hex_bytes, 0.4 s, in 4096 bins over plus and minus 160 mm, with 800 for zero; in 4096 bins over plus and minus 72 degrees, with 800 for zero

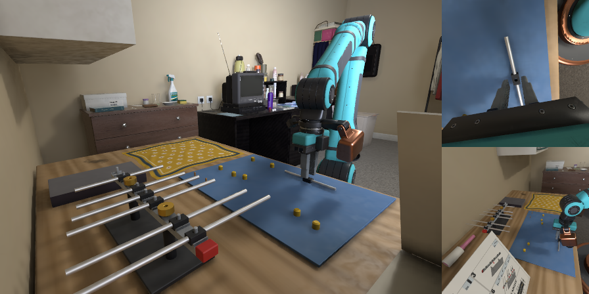R 248 264 637, 0 100 0, 80 0 59, 26. Base. Camera 303, -1 27 96, 100 3 0

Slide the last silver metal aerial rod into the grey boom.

80380084A800800800C42800800800
